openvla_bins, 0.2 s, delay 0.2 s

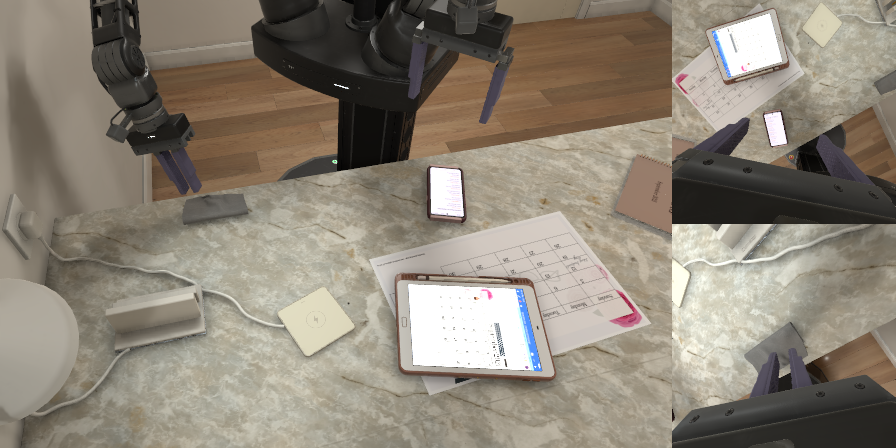R -295 -77 989, 28 75 60, -95 11 30, 18. L 180 -195 780, -2 64 77, -86 -40 32, 110. Camera 774, 2 -64 -76

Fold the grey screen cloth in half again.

126 133 124 134 101 117 48 128 128 128 128 128 128 255
